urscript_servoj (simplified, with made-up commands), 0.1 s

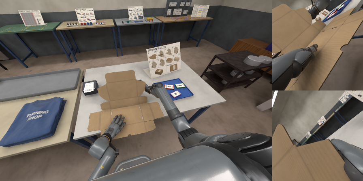R joints 12 15 -1 84 94 -46 8, 636 -117 926, 10 99 -10, 100 -10 1, 13, tips 17 32 124, 25 61 125, 6 61 124, -14 62 121. L joints -26 22 -42 117 -15 -34 18, 365 55 770, 19 -10 -98, -85 48 -22, 27, tips 58 -103 74, 33 -142 98, 6 -152 102, -22 -142 99. Torso joints 707. Base. Head -14 49. Camera 124 -20 1459, 64 -16 -75, -25 -97 0
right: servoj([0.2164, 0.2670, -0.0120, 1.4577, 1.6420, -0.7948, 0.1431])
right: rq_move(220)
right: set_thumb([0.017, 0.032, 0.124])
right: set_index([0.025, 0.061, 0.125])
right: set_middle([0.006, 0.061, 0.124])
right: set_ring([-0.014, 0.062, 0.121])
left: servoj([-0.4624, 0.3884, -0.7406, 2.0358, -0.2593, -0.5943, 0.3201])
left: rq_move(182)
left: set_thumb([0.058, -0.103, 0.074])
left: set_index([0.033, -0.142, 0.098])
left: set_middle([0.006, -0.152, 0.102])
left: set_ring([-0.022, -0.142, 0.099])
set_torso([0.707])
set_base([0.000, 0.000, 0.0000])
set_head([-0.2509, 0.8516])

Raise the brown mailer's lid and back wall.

right: servoj([0.2515, 0.2662, -0.0322, 1.4076, 1.5944, -0.7550, 0.1374])
left: servoj([-0.4379, 0.3938, -0.7484, 2.0255, -0.2256, -0.6562, 0.3194])
left: rq_move(220)
left: set_index([0.033, -0.143, 0.094])
left: set_middle([0.006, -0.139, 0.115])
left: set_ring([-0.022, -0.142, 0.100])
set_head([-0.2521, 0.8520])
